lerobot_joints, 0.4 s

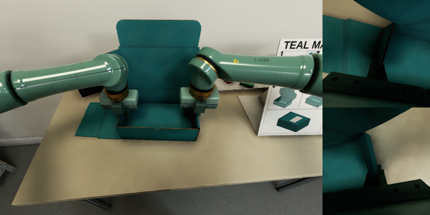R joints 101 30 -97 99 -125 98 -138, 516 -114 30, 0 -1 -100, -3 -100 1, 8. L joints 92 32 -88 98 112 -105 98, 524 130 15, 1 -1 -100, -3 -100 0, 3. Torso joints 207. Base. Head 0 50. Camera 201 -1 455, 64 0 -77, 0 -100 0
{"right_j1.pos": 100.9, "right_j2.pos": 29.5, "right_j3.pos": -97.4, "right_j4.pos": 99.4, "right_j5.pos": -124.6, "right_j6.pos": 98.4, "right_j7.pos": -137.7, "right_grip.pos": 8, "left_j1.pos": 91.9, "left_j2.pos": 32.1, "left_j3.pos": -88.1, "left_j4.pos": 98.3, "left_j5.pos": 111.5, "left_j6.pos": -104.5, "left_j7.pos": 97.7, "left_grip.pos": 2, "t1.pos": 206.7, "forward.pos": 0.0, "left.pos": 0.0, "turn_left.pos": 0.0, "pan.pos": 0.1, "tilt.pos": 50.0}

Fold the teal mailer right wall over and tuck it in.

{"right_j1.pos": 100.7, "right_j2.pos": 29.5, "right_j3.pos": -97.2, "right_j4.pos": 99.1, "right_j5.pos": -124.5, "right_j6.pos": 98.1, "right_j7.pos": -137.9, "right_grip.pos": 7, "left_j1.pos": 90.7, "left_j2.pos": 32.0, "left_j3.pos": -88.3, "left_j4.pos": 97.5, "left_j5.pos": 110.4, "left_j6.pos": -103.9, "left_j7.pos": 97.0, "left_grip.pos": 0, "t1.pos": 206.0, "forward.pos": 0.0, "left.pos": 0.1, "turn_left.pos": 0.0, "pan.pos": 0.1, "tilt.pos": 50.0}
